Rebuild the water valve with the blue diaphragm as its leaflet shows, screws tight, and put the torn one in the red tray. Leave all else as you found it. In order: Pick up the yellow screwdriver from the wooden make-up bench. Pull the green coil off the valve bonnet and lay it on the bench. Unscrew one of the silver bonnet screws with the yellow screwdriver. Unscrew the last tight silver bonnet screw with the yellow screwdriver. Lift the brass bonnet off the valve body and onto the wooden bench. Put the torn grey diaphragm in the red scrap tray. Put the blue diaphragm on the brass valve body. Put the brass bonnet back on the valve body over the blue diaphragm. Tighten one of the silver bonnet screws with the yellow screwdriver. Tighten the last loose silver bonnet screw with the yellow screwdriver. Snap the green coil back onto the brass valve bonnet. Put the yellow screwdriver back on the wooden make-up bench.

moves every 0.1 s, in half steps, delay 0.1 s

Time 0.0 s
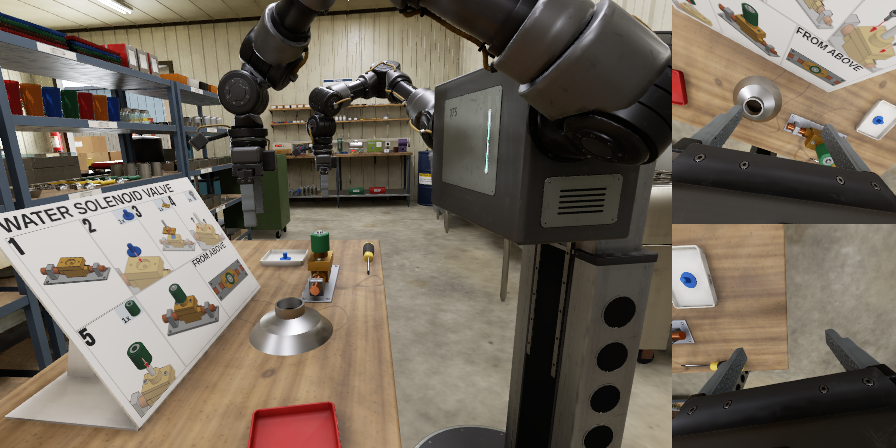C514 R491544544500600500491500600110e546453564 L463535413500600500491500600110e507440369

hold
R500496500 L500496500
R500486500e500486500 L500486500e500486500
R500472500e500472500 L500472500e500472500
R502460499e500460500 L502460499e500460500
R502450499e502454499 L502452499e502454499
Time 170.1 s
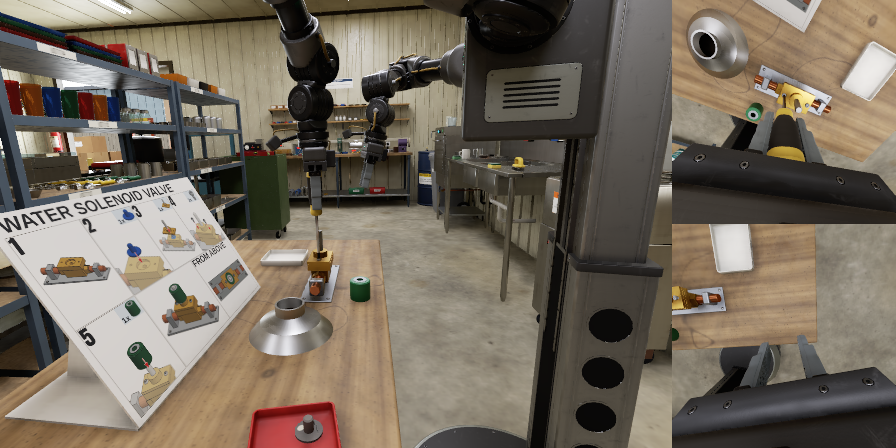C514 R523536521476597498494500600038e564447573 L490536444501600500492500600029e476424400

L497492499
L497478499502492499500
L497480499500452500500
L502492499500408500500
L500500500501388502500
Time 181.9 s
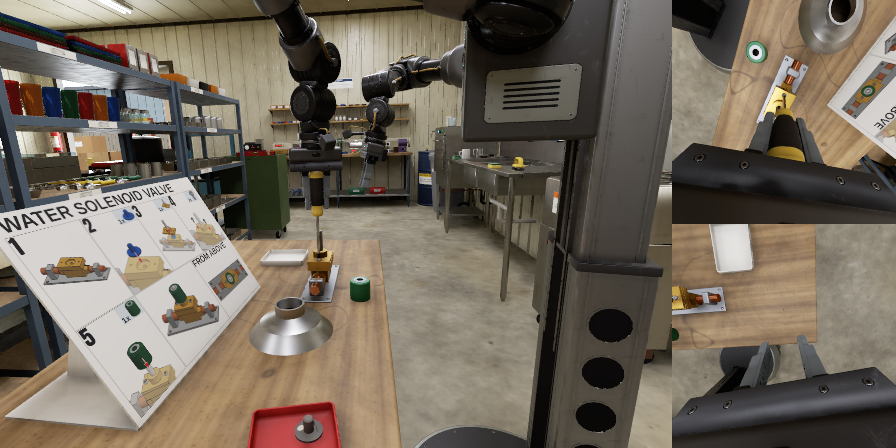C514 R523536521476597498494500600038e564448573 L491537444499600501400499498029e473429397

L501506497499622498500
L501506497500622500500e511486513
L501506497500620500500
L499506498497620499500
L500506500497614499500e516484519
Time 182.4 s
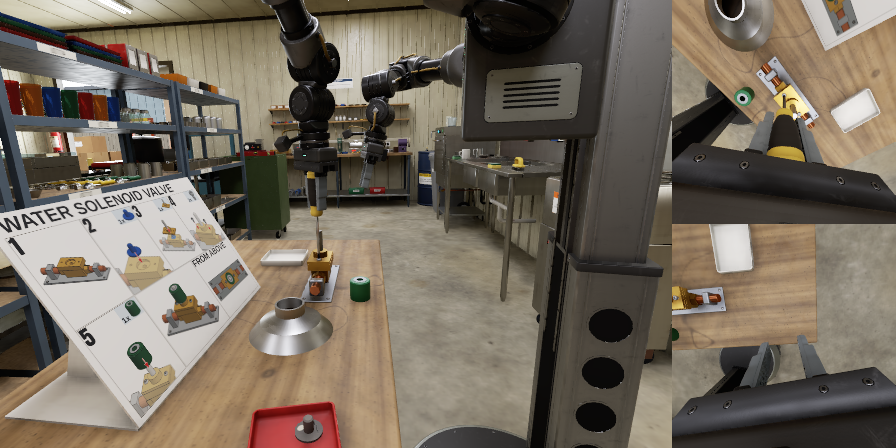C514 R523536521476597499494500600038e564448574 L491537443500600501455499589029e476424399

L499506498499570498500
L502506499500528500500
hold
hold
L500490500
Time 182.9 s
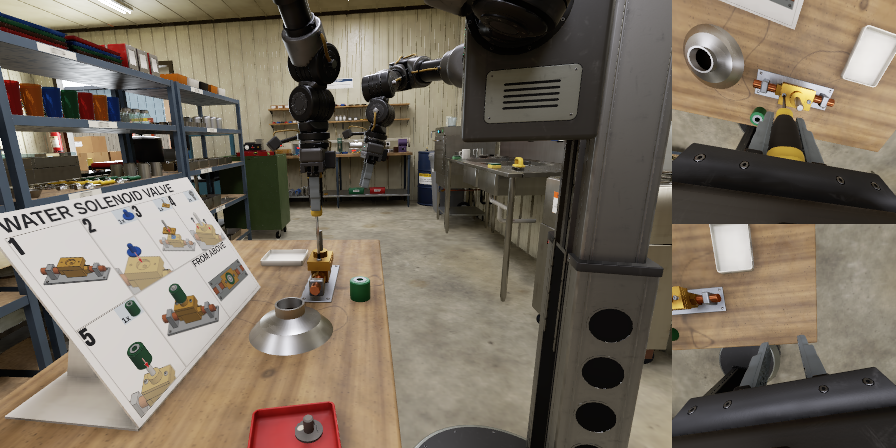C514 R523536521476597498494500600038e564448573 L491537443500600501507499600029e478421402

L500478500499492498500
L500480500500452500500
L502492499500408500500
L502500499500386500500
L498502501500384500500e489516494
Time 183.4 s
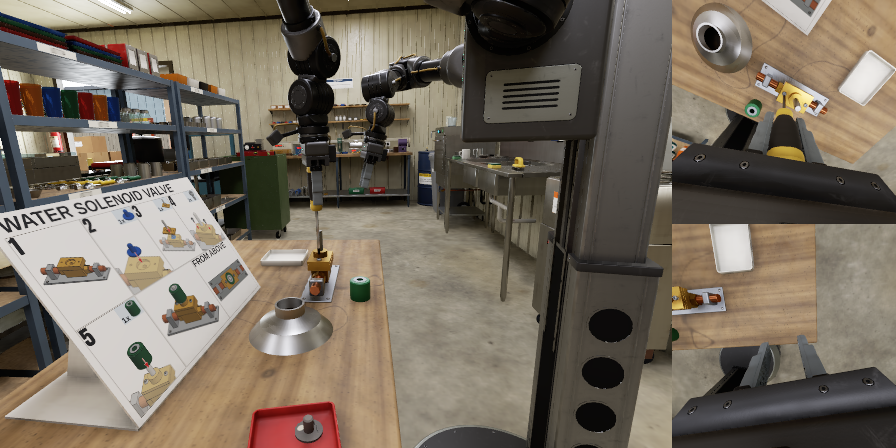C514 R523536521476597498494500600038e564448573 L491533443501600501473500596029e477421399

L498502501500384500500
L500502500500382500500
L501500502501382502500
L501500502501382502500e495514498
L500500500500382500500
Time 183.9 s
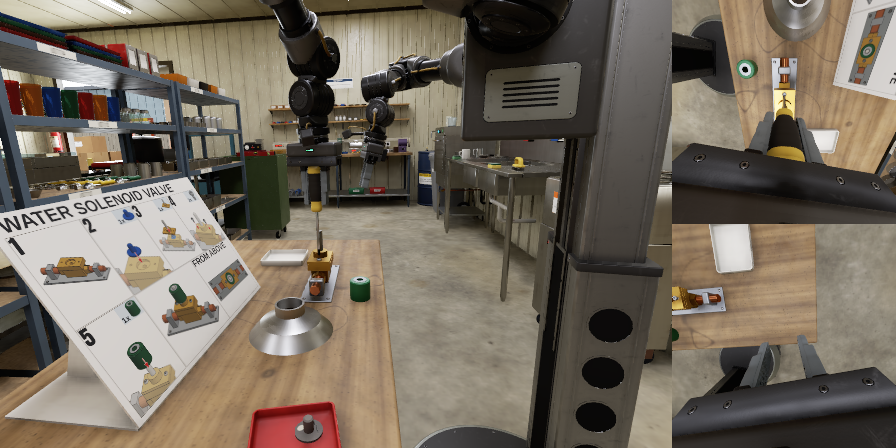C514 R522536521476597498494500600038e564447574 L490534444500600501402500521029e474426397

L500500500500382500500
L500500500500382500500e495514498
L500502500500384500500
L499500498500384500500
L499500498500382500500
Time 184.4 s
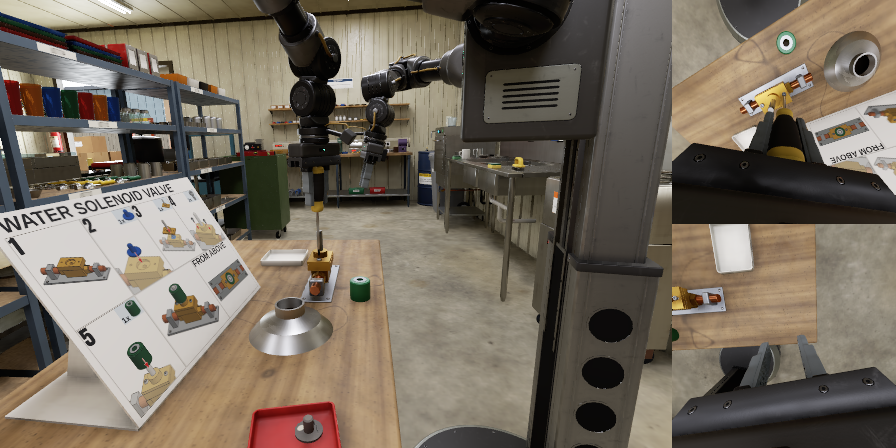C514 R522536521476597498494500600038e564448573 L490534444499600500437500423029e473430396

L499500498500382500500e495516498
L500500500500382500500
R500500500 L499500498498384501500
L499500498500382500500
L501502497500382500500e493518492
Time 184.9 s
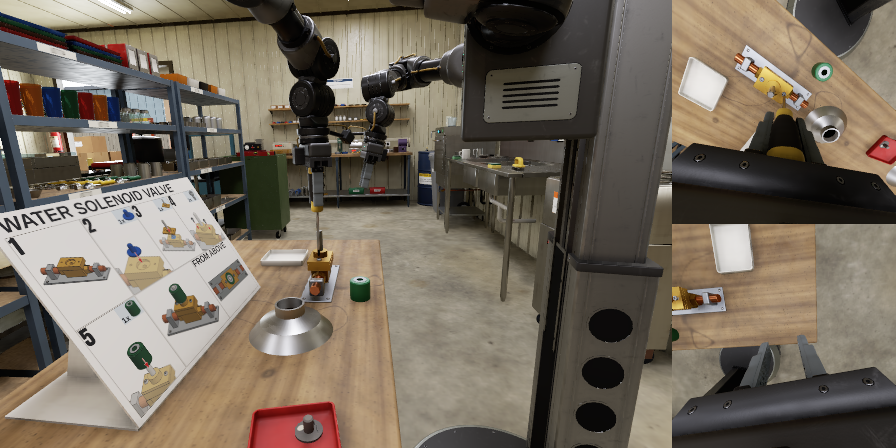C514 R522536521476597498494500600038e564447573 L490534443499600499539499408029e470435395

L502500499500380500500
L502500499500382500500
L502500499500392500500e496514495
L502500499500430500500
hold
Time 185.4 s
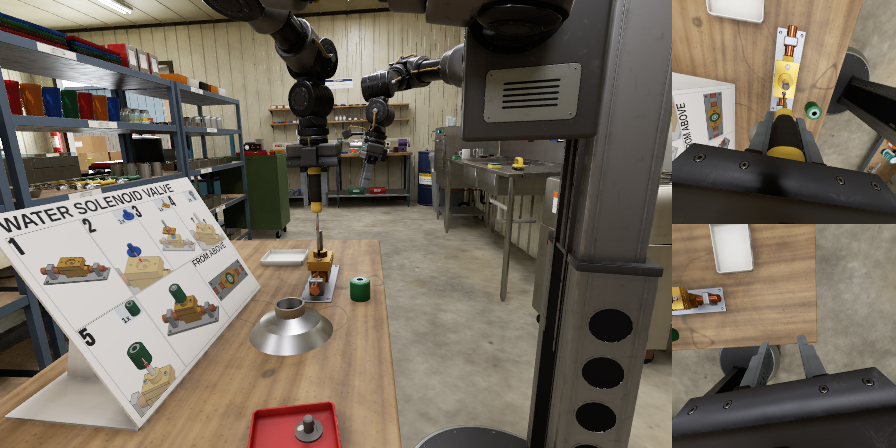C514 R522536521476597498494500600038e564447573 L490535443500600499600500491029e469440393

L500500500500496500500
hold
hold
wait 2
L500510500500508500500
L498520501500516500500
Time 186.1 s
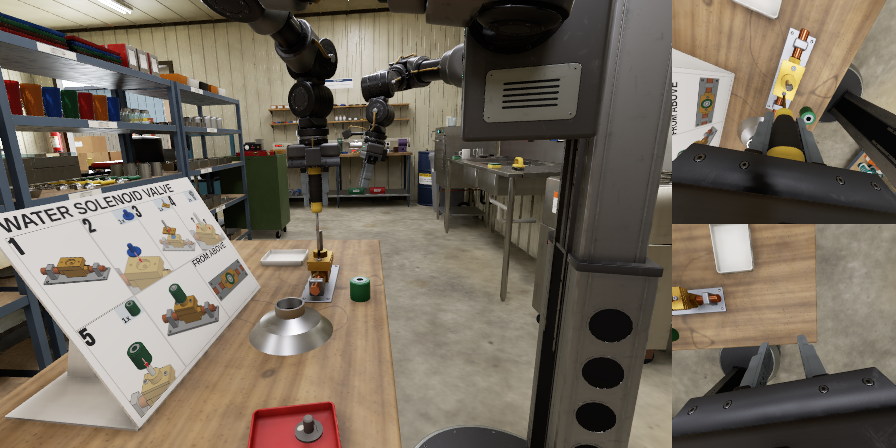C514 R522536521476597498494500600038e564447573 L490535443500600499600500502029e469441393

L498516501500520500500
L499508498500526500500
L499506498500554500500
L498506501500586500500
L498506501500604500500e505486507
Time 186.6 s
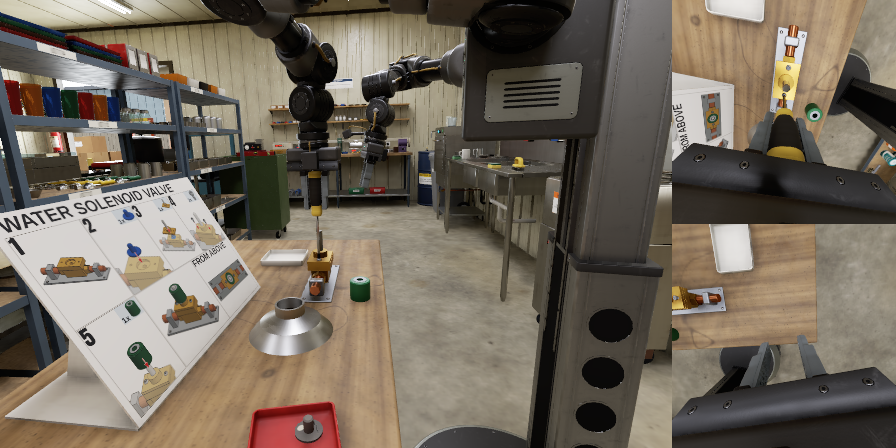C514 R523536521475597499494500600038e563447573 L490537443500600499597500475029e469441394

L500506500500606500500
L500506500500608500500e509482512
L500506500500606500500
L500506500500606500500
L500508500500608500500
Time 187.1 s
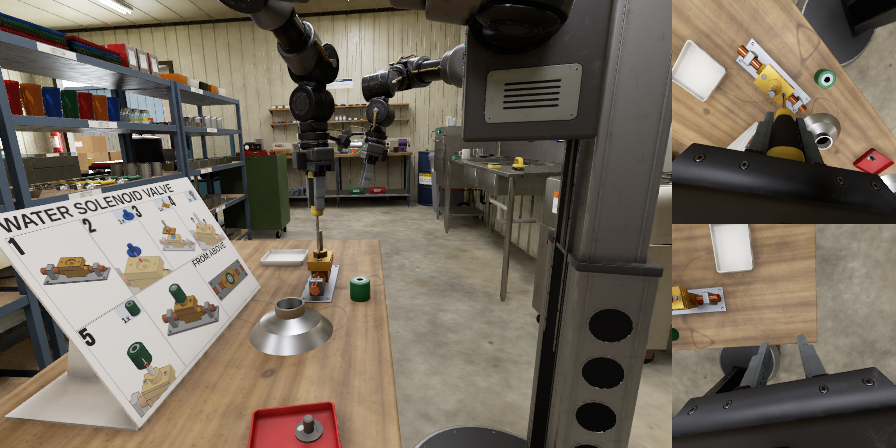C514 R523536521476597499494500600038e564448573 L490537444499600499534499406029e471437395

L500508500500608500500e505488507
L500506500500608500500e507482508
L500508500500610500500
L500508500500604500500
L500508500500568500500
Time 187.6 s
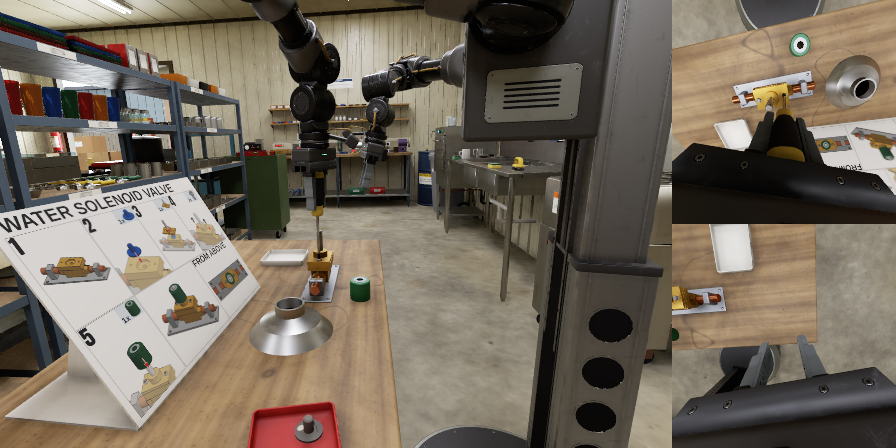C514 R523536521476597499494500600038e564448573 L490537444499600500443499418029e472432397

L499508498500528500500
hold
L499508498500508500500
hold
L500508500500508500500
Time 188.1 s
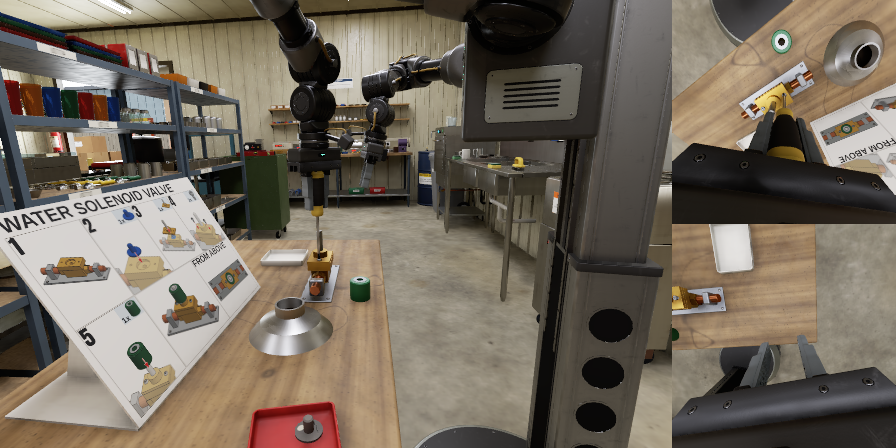C514 R523536521476597498494500600038e564448573 L490537444499600500422499437029e473431397

L500508500500520500500
L500508500500530500500
L500508500500524500500
L499508498500514500500
hold
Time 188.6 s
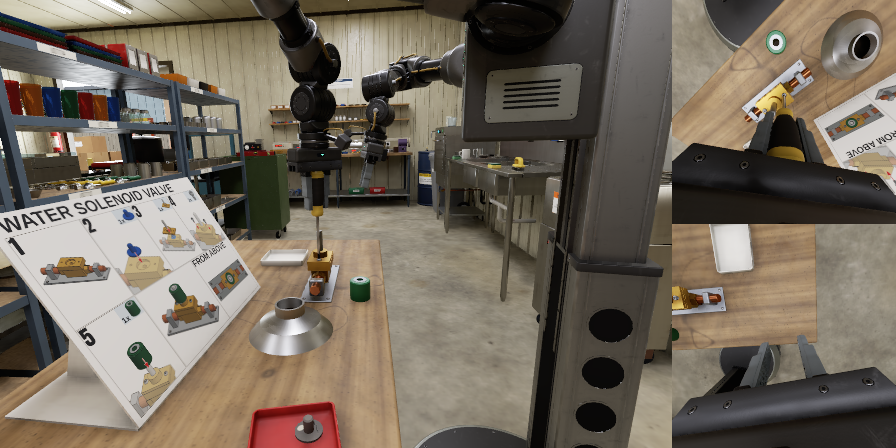C514 R523536521476597499494500600038e564448573 L490537444499600500416499446029e473431397

hold
L500508500500524500500e502498506
L500508500500538500500e506494509
L500508500500532500500
hold
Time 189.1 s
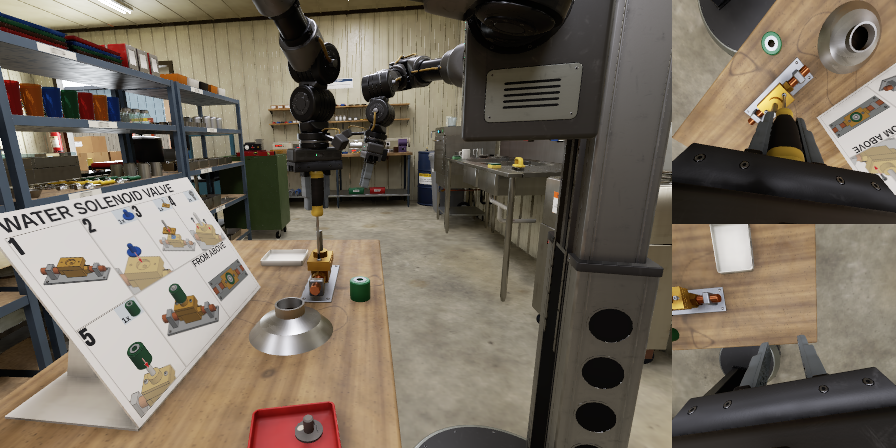C514 R522536521475597499494500600038e564447573 L490537444499600501410499457029e473430398

hold
L500508500500532500500
L500508500500550500500
L500508500500540500500
hold
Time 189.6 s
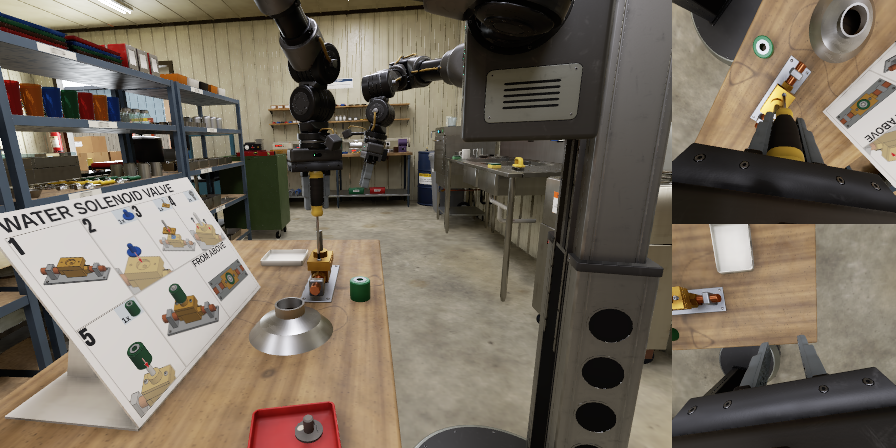C514 R523536521476597499494500600038e564447573 L490537444499600501403499475029e474429398

L500508500500512500500
hold
hold
L502508499500538500500
L502508499500562500500
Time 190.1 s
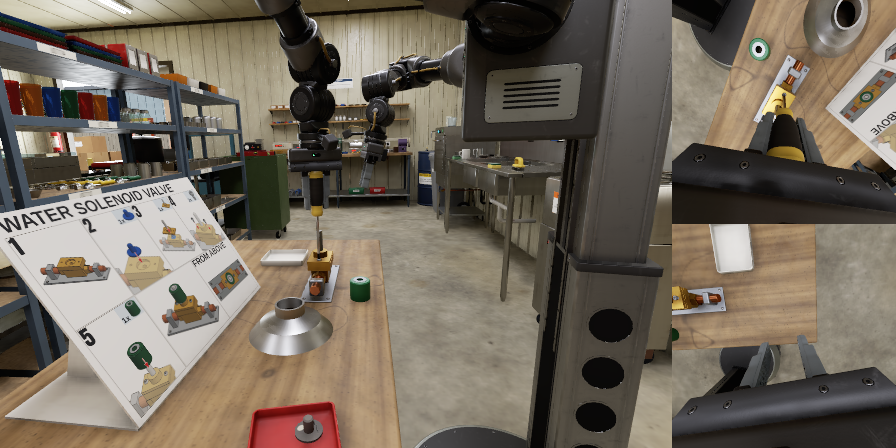C514 R522536521476597499494500600038e564447573 L490537444499600500402499480029e474429398

L502508499500550500500
hold
L499508498
hold
L499508498500506500500
